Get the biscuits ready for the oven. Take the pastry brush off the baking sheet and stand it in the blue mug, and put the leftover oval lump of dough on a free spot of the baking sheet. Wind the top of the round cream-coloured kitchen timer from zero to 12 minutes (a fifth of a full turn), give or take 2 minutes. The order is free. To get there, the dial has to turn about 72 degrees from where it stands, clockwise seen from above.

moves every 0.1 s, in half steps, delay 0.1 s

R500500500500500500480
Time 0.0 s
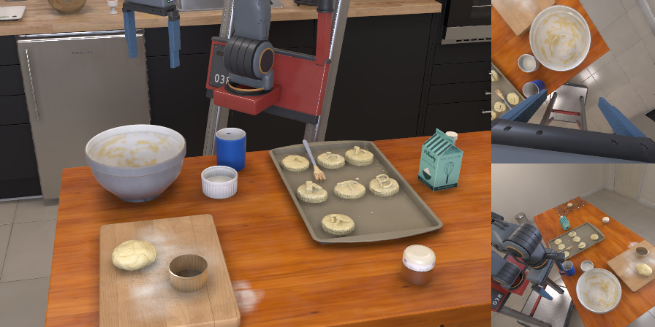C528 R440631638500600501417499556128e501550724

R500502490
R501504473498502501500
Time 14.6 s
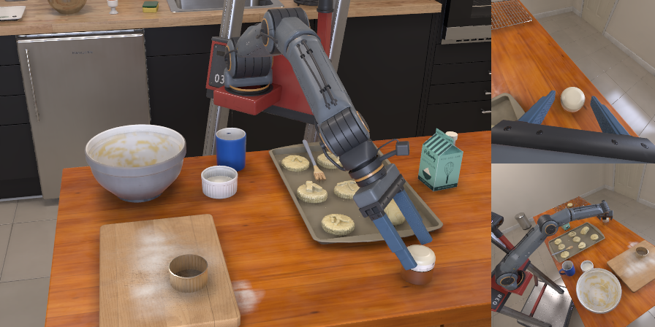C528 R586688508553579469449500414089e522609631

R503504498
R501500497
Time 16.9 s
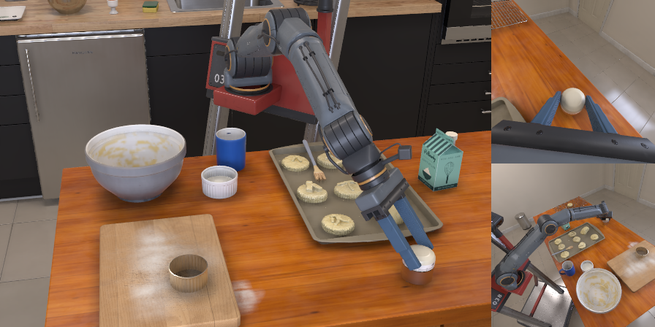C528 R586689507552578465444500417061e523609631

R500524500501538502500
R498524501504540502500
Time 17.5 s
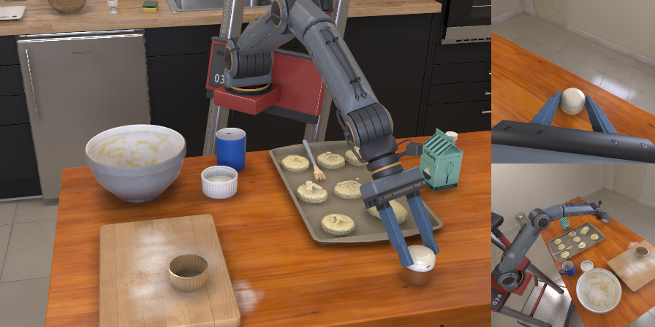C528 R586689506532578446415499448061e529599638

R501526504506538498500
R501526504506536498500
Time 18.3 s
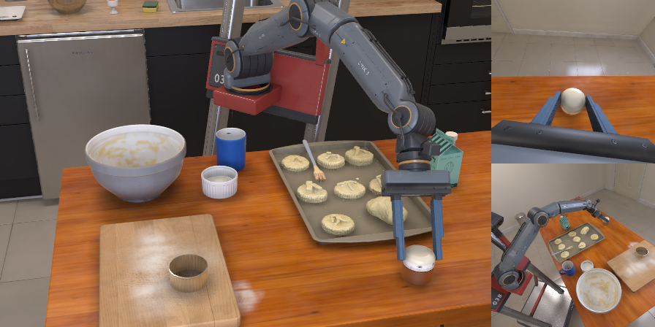C528 R585689506498577436400499503061e540601641

R503526505506536498500
R503524505505530497500
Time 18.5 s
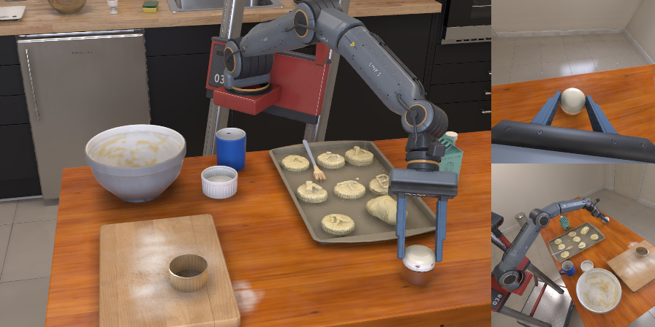C528 R585689506488577438402499517061e543605640

R502524503503520498500
hold
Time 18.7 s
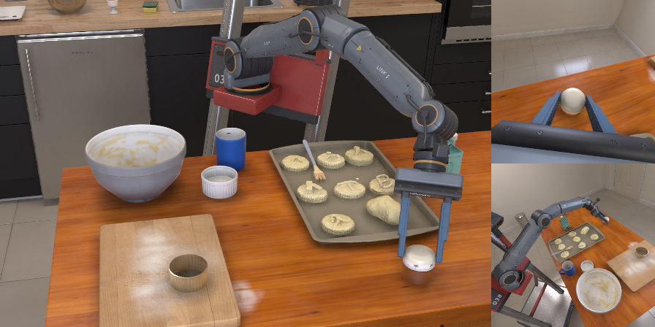C528 R585689506482578439404499527061e546609639

hold
R505518504
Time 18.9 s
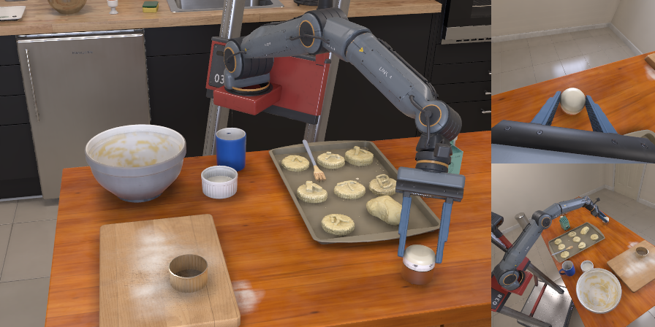C528 R585689506481577440404499529061e547611639

R505512504503500498527
R505510504
hold
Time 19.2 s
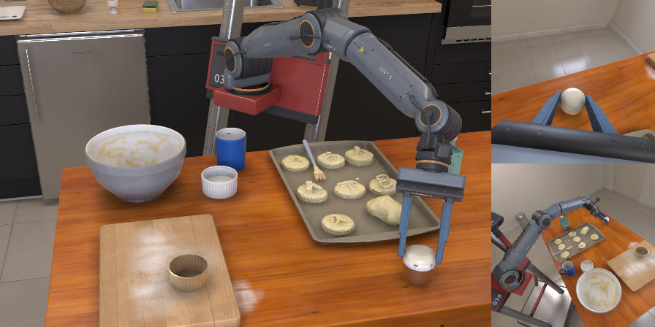C528 R585689506481578440404499529061e547611639

hold
hold
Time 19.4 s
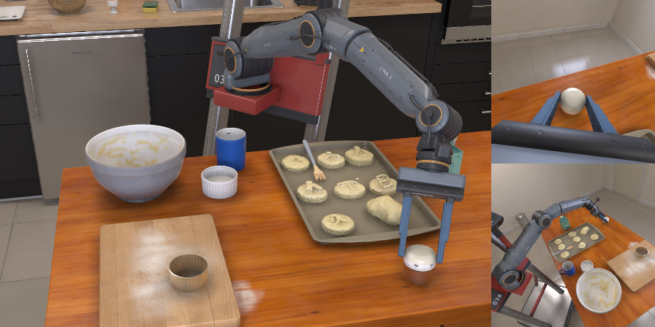C528 R585689506481578440404499529073e547611639

hold
R499498503
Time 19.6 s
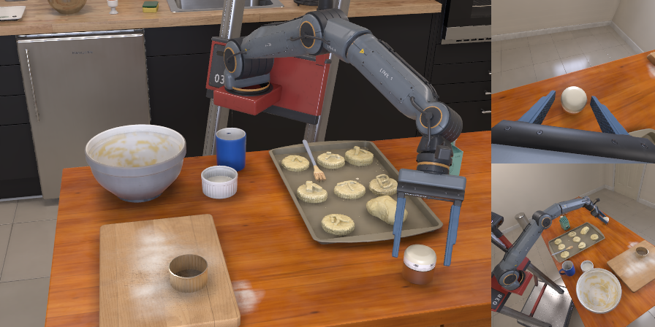C528 R585690507482578441404500529088e547612639

R501488509
R505474518
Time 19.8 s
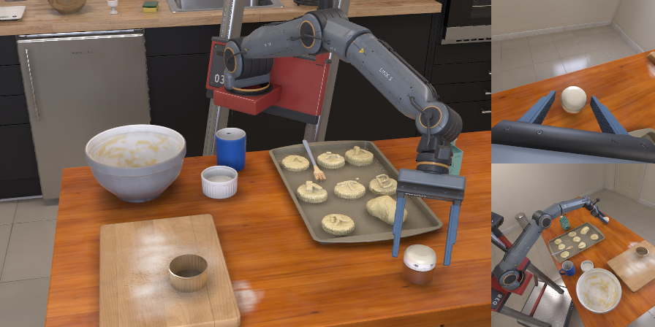C528 R585690507482579441404500529088e547611639

R505458533
R502450549503498501500
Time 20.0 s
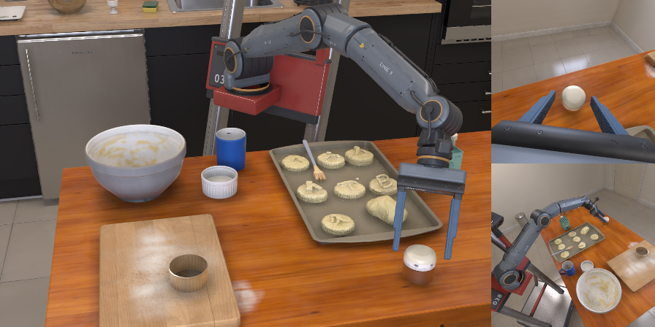C528 R586686509482578441404500529088e547609640

R493450568507496500500
R484462583510496500460
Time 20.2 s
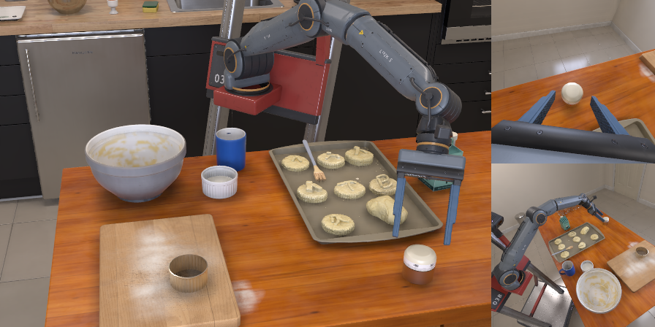C528 R586681515483579441404500528088e546602644

R472476597510494500460
R464486607513492501460
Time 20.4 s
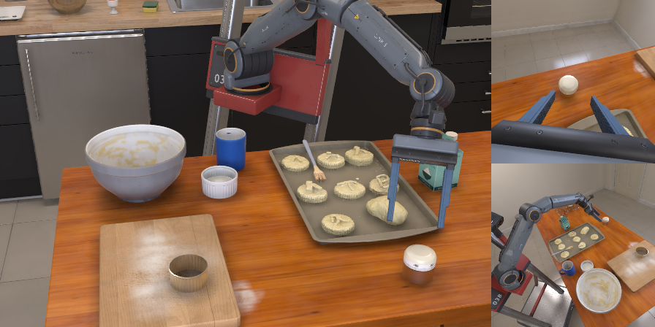C528 R584677524484581443403499526088e543593650

R459492610514490500500
R460496612516490501467
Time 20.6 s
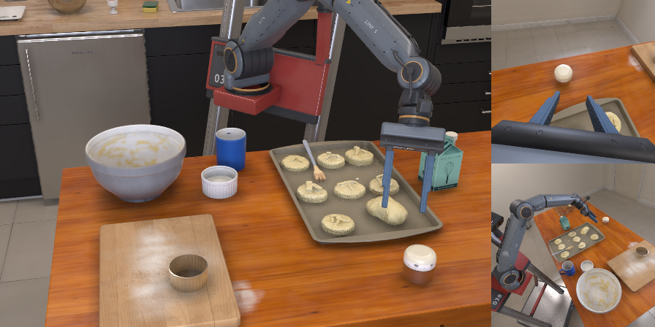C528 R580676535486583446403498522055e539583657

R459500613516492501500
R459502613517492500500
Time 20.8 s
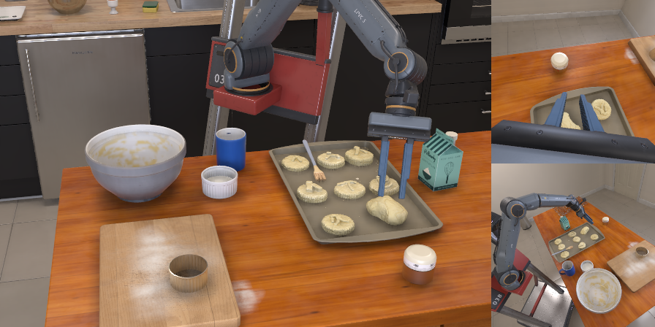C528 R576676547487585449402496519032e535574665

R460502612516490499500
R459504610514490500500
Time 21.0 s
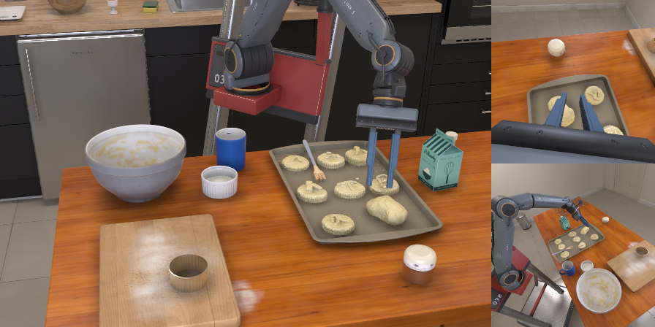C528 R572676559489588453401496515032e531568672

R460506612514490500500
R460506612514490500500
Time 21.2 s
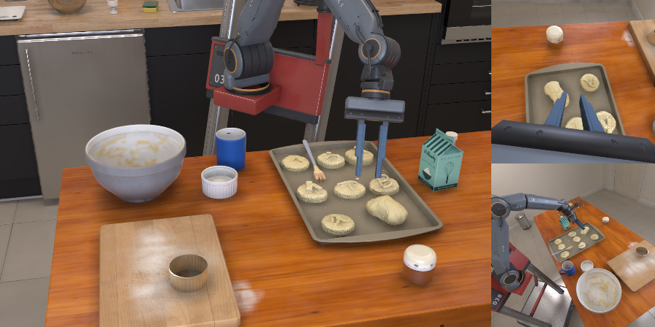C528 R567676570491590457401496511032e526563679

R460506612514490500500
R460510612514490500500
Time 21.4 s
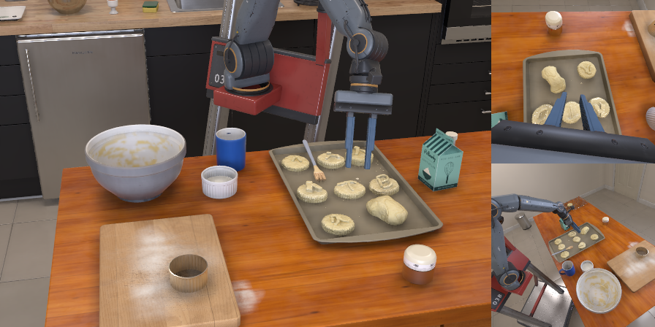C528 R563676582493591460400496507032e522558687

R459512610516490499500
R459512610516490499500
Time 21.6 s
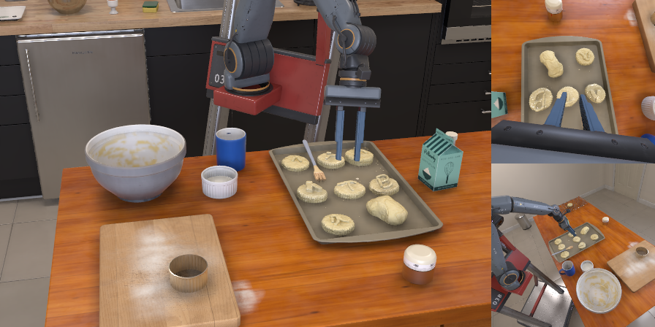C528 R559678594495593464400496503032e517555694

R459512610514490500500
R460514612513490498500
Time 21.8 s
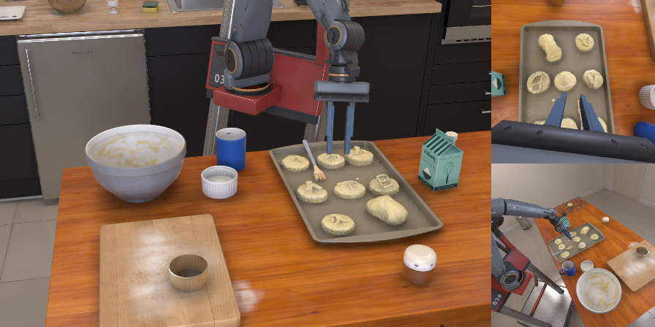C528 R555679605497595469400496499032e513553702

R461516609513490498500
R461518609513488498500
